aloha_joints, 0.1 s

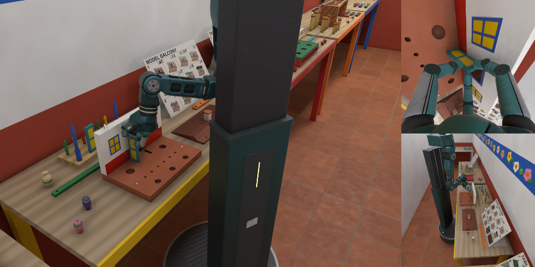R joints -80 -12 117 8 -92 80, 189 272 143, 56 19 -81, 83 -12 54, 25, tips 0 -21 153, 18 10 153, -18 10 153. Torso joints 804. Base. Camera -789 553 774, 74 -42 -53, -49 -87 0
[-1.393, -0.218, 2.036, 0.146, -1.612, 1.400, 0.17, 0.000, -0.021, 0.153, 0.018, 0.010, 0.153, -0.018, 0.010, 0.153, 0.804, 0.000, 0.000, 0.000]

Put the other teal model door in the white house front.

[-1.444, -0.211, 2.123, 0.133, -1.680, 1.545, 0.17, 0.000, -0.021, 0.153, 0.018, 0.011, 0.153, -0.019, 0.011, 0.153, 0.804, 0.000, 0.000, 0.000]
